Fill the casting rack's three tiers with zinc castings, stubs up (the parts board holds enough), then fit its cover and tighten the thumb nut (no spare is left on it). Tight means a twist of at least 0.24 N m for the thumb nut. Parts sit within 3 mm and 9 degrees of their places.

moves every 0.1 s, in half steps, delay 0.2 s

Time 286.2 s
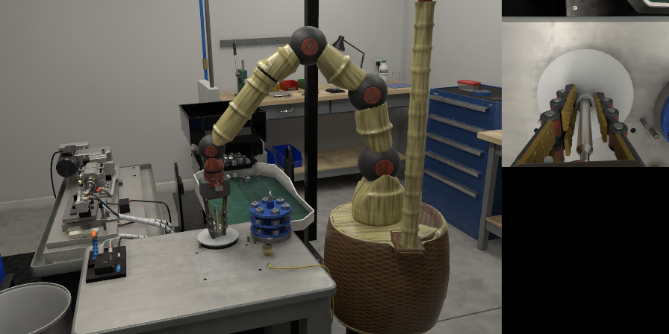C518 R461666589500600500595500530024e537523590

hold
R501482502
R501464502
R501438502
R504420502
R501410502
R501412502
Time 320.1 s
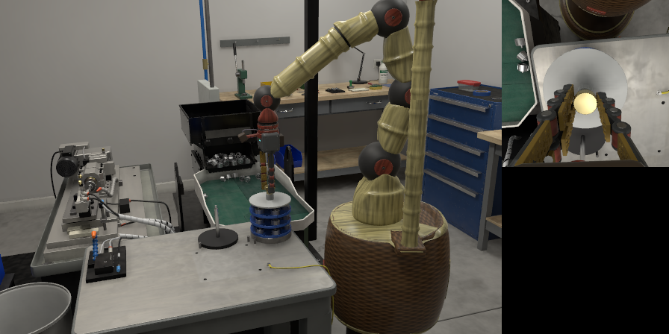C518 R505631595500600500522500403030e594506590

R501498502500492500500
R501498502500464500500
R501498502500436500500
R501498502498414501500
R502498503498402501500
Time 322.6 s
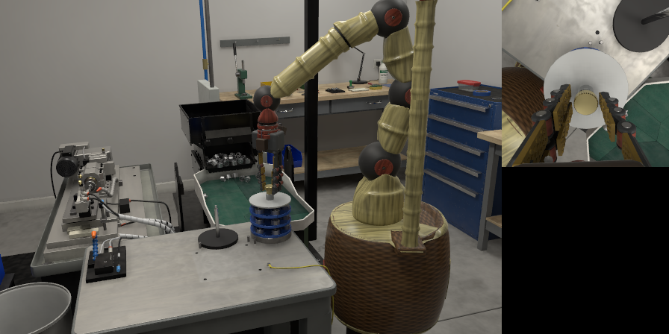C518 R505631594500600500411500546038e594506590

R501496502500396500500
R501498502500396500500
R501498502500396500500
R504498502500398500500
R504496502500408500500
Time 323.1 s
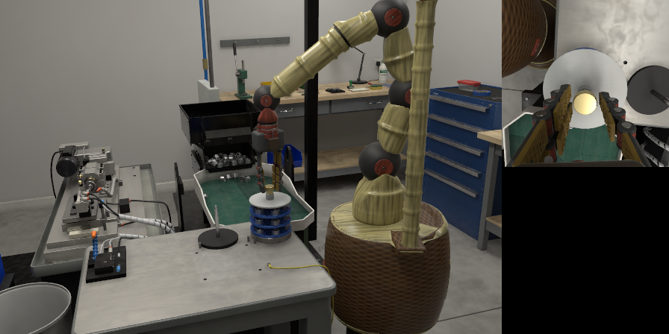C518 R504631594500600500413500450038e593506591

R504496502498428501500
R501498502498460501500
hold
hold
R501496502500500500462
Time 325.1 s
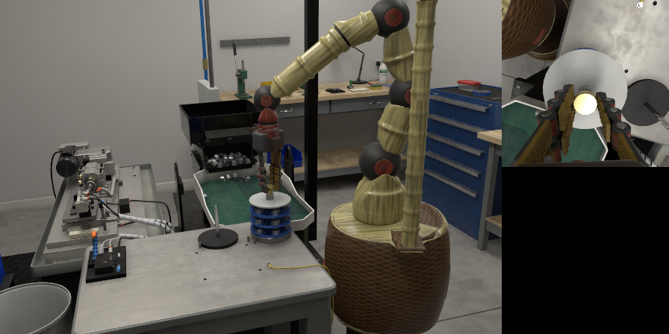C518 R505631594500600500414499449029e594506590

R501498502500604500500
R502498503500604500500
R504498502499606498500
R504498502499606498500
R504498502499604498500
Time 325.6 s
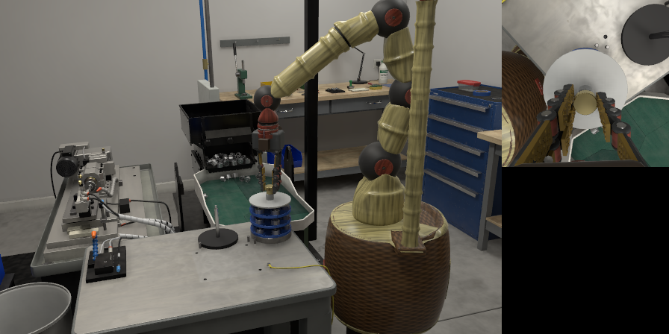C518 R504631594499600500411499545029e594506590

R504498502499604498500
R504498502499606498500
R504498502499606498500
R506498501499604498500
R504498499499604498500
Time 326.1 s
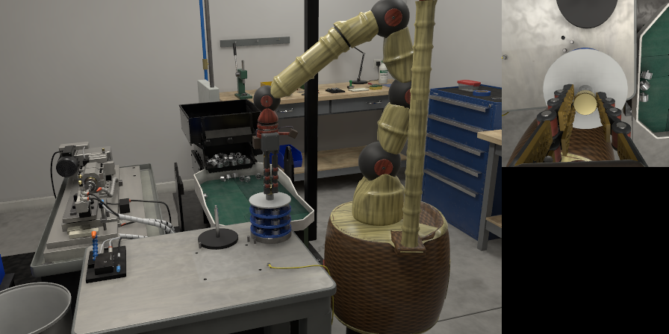C518 R504631595499600500489500599029e594506590

R504498499499606498500
R504498499499606498500
R504498499499604498500
R504498499500604500500
R504498499500606500500
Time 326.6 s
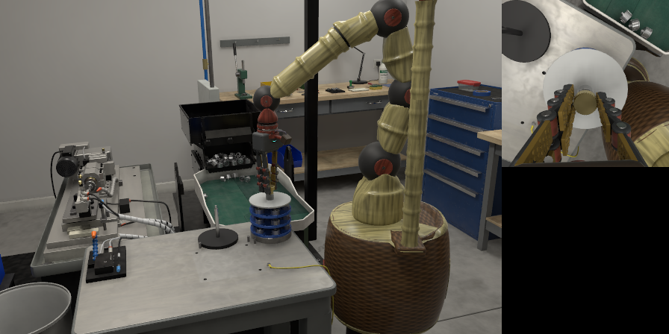C518 R504631595500600500577500563029e594506591

R503498498498606501500
R503498498498606501500
R502498499498606501500
R502498499500604500500
R502498499500604500500
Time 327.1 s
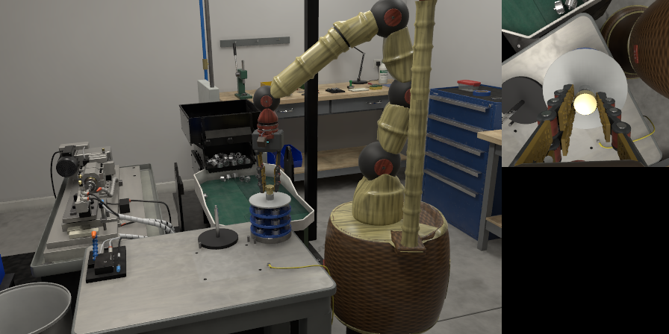C518 R505631595500600500595500469029e594506591

R502498499500602500500
R502498499500592500500
R502498499500572500500
R502498499500540500500
hold
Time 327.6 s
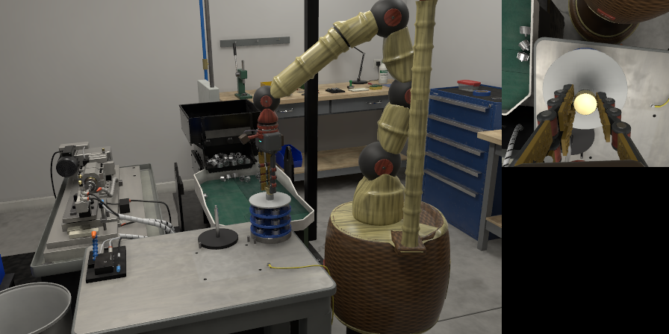C518 R505631595500600500534500406029e593506591

hold
R500498500500500500510
R500498500500500500508
hold
hold
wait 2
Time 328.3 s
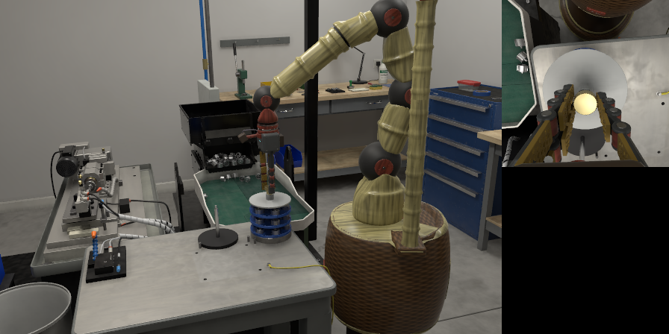C518 R505631595500600500523500403029e593506591

R504496502
R504496502498480501500
R504496502498448501500
R501498502500422500500
R501498502500404500500
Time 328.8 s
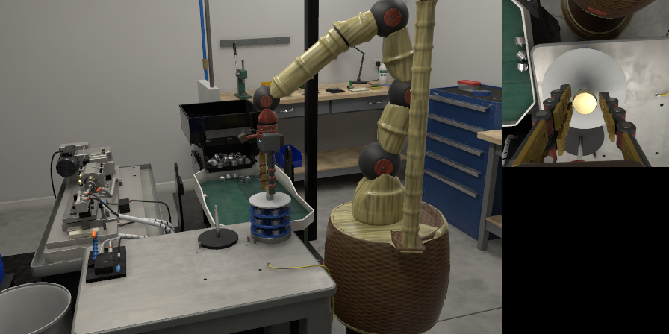C518 R505631594500600500529500404038e593506590

R501498502500394500500
R502496503498392501500
R504496502498392501500
R504496502500392500500
R501498502500392500500
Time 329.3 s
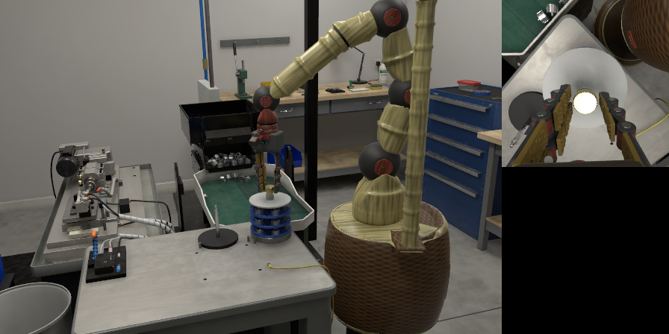C518 R504631594500600500593500462038e593506590

R501498502500392500500
R501498502498392501500
R503498500498392501500
R502496503500392500500
R502496503500392500500
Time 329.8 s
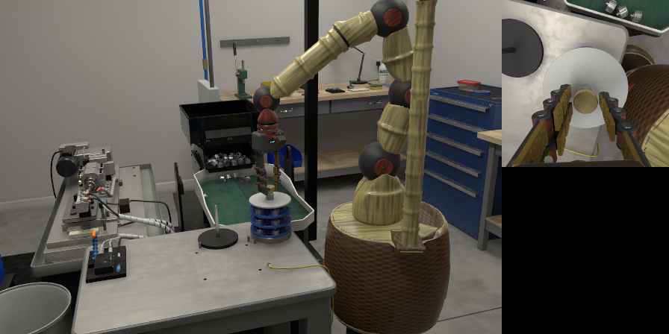C518 R505631594500600500580500560038e593506591

R501498502500392500500
R501498502500392500500
R503498500498392501500
R504496502498392501500
R502496503500392500500
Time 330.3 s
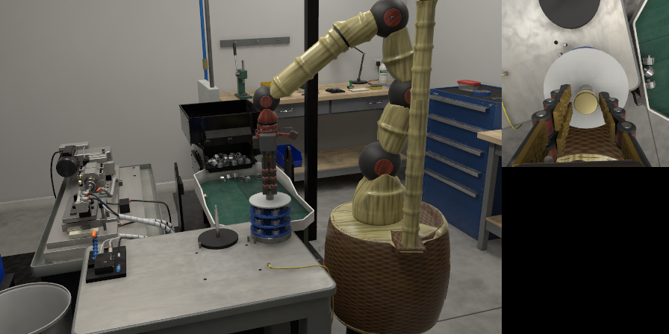C518 R505631594500600500491500600038e593506591

R502498503501392502500
R501498502500392500500
R503498500500392500500
R501496502498392501500
R502498503498392501500
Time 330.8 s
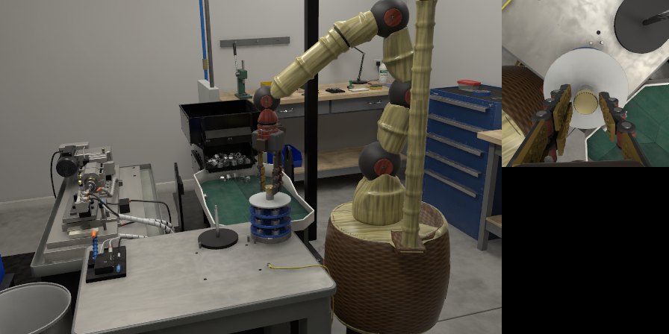C518 R505631595500600500410500544038e593506591

R502496503500392500500
R503498500500392500500
R503498500498400501500
R503498500498414501500
R502496503500442500500
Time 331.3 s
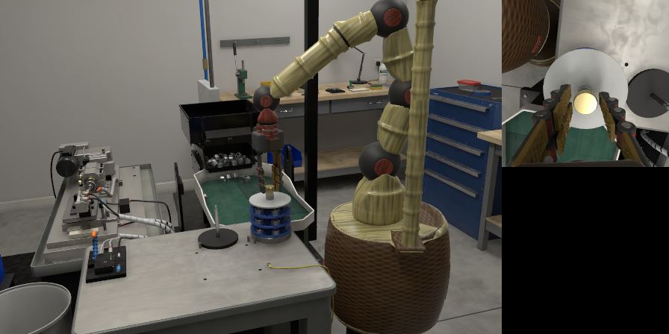C518 R505631595500600500416500446038e593506591

R502496503500476500500
hold
R501498502501500502462
hold
hold
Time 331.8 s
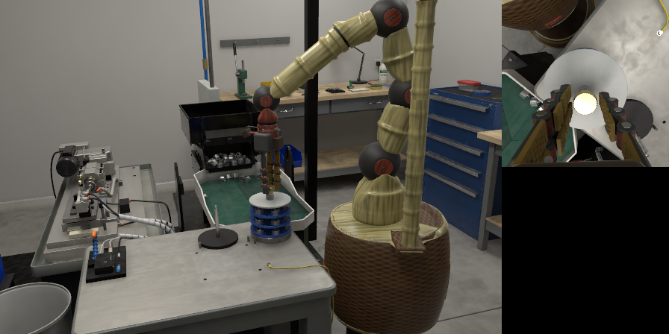C518 R505631595500600500448500415038e593506591

hold
hold
hold
hold
hold
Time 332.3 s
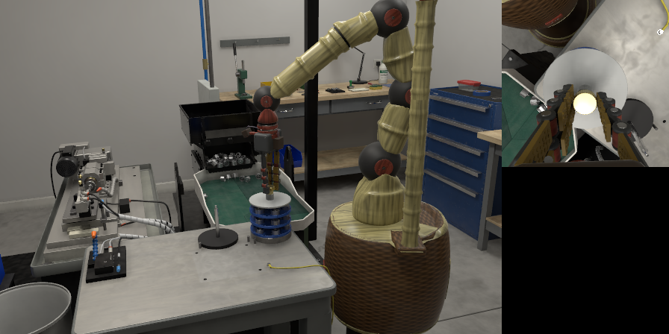C518 R505631595500600500448500415030e593506591

hold
hold
R503496500500532500500
R503496500500566500500
R503496500500588500500
R503496500500602500500
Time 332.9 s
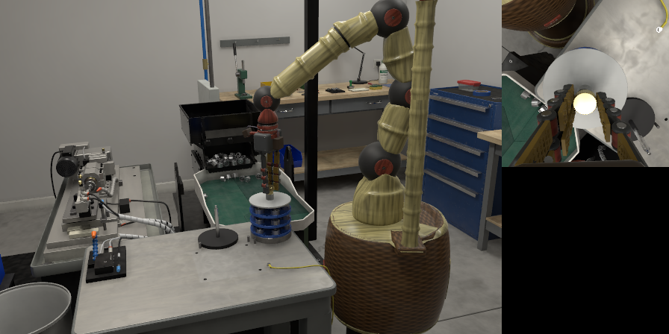C518 R505631595500600500440500420029e593506591

R503496500500608500500
R503496500500608500500
R503496500500608500500
R503496500500608500500
R503496500500608500500
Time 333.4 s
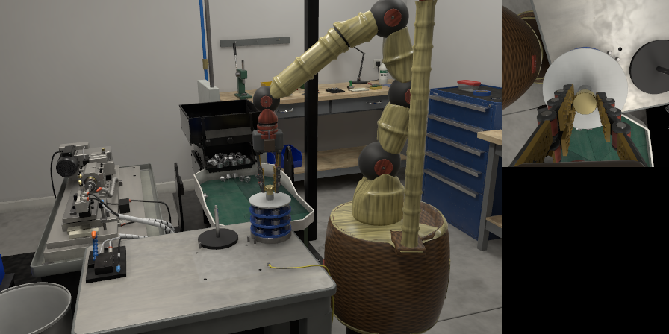C518 R504631595500600500400500501029e593506591

R503496500500608500500
R503496500500608500500
R503496500500608500500
R503496500500608500500
R503496500500608500500
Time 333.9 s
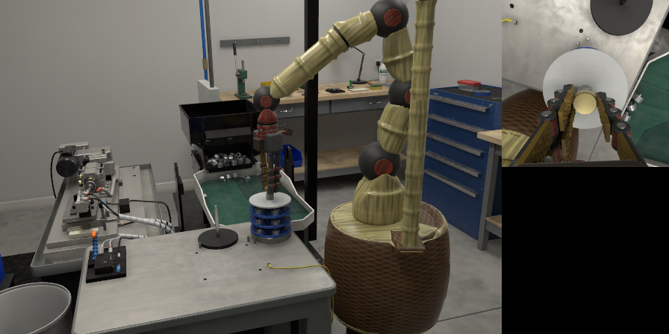C518 R504631595500600500449500586029e593506591

R503496500500610500500
R503496500500610500500
R503496500500608500500
R502496499500608500500
R502496499500608500500
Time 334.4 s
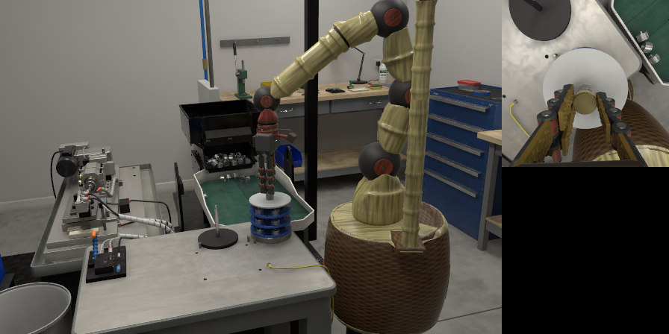C518 R505631595500600500548500588029e593506590

R502496499500608500500
R502496499500608500500
R503498500500496500500
hold
hold
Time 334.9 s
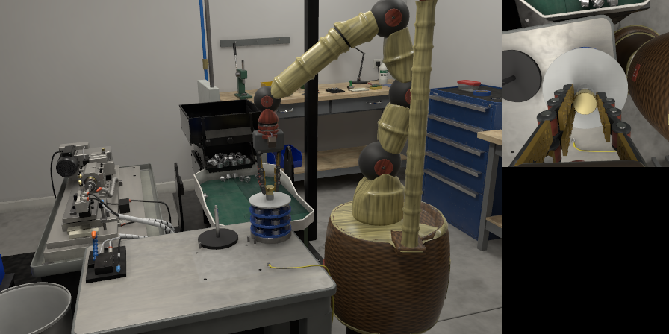C518 R505631595499600500600501506030e594506590

hold
hold
R501498502500522500500
R501498502500546500500
R501498502500564500500
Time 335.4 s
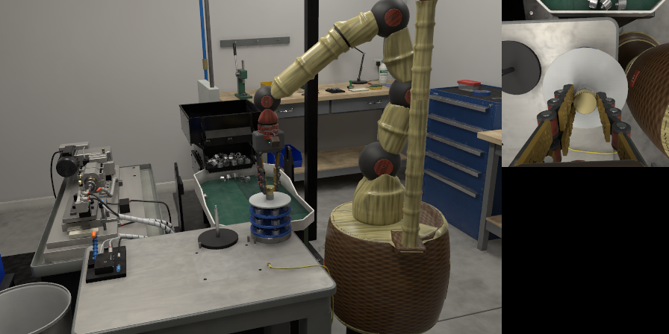C518 R505631595499600500597501525029e594506590

R501498502500574500500
R502498503500578500500
R502498503498578501500
R504498502498572501500
R503498500500558500500
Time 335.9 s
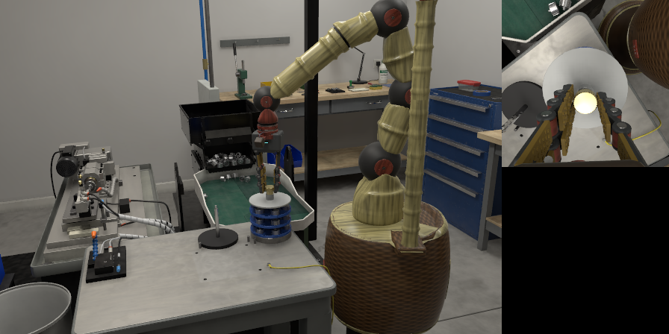C518 R505631595499600500593500464030e593506590

R501498502500534500500
hold
hold
R504498502500502500514
hold
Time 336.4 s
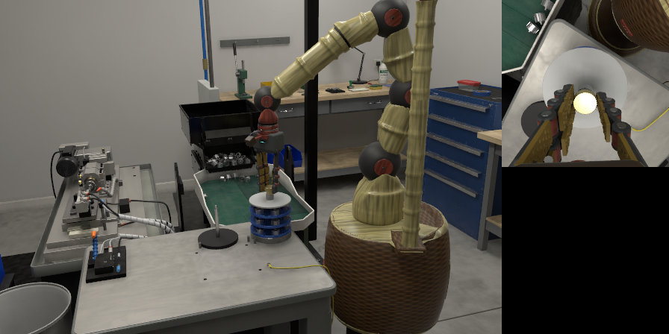C518 R505631595499600500575500434029e594506590

hold
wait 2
R501496502
hold
hold
R501494502
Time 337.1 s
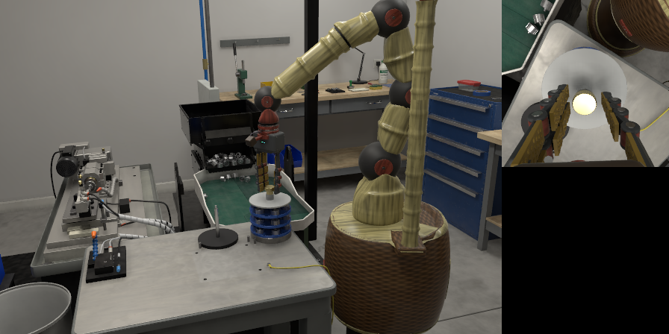C518 R505631595499600500575500434044e594506590

R501478502
R501456502500500500540
R504432502500500500540
R504414502500500500540
R501402502500500500540
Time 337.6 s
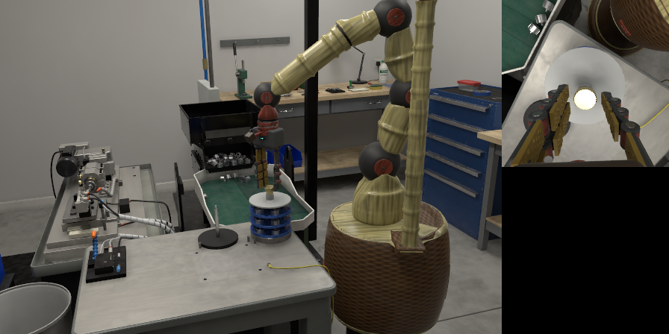C518 R504627595499600500575501434044e596506590

R501402502499500498540
R500420503499500498540
R500444503
R501472502
hold
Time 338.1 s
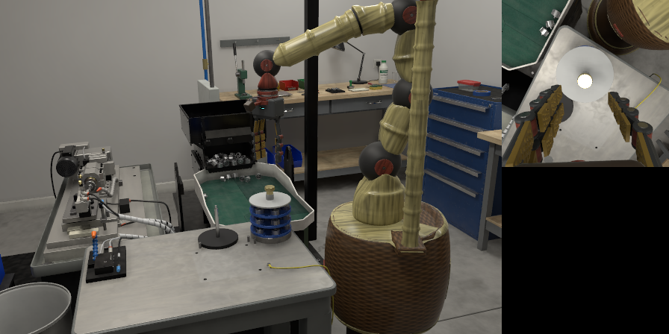C518 R505603595499600500575501434067e606505590

hold
hold
hold
hold
hold
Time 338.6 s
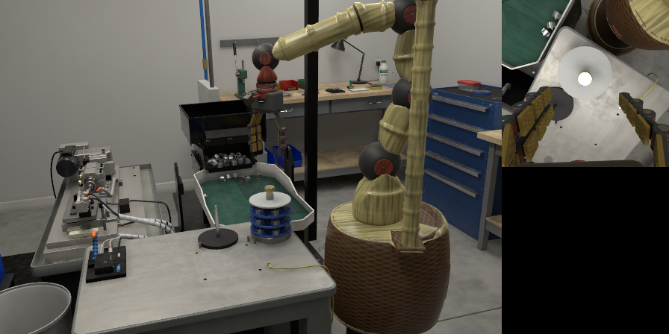C518 R505600595499600500575500434090e606505590

hold
hold
hold
hold
hold
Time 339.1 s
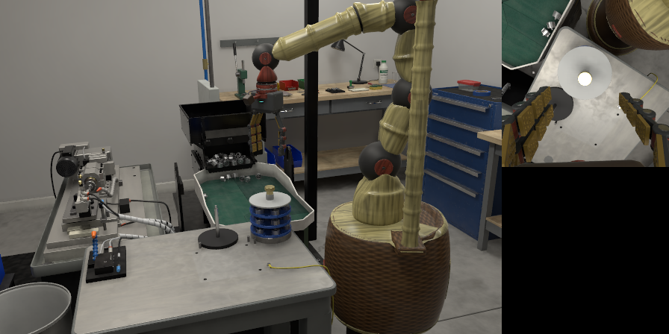C518 R505600595499600500575500434090e606505590

done
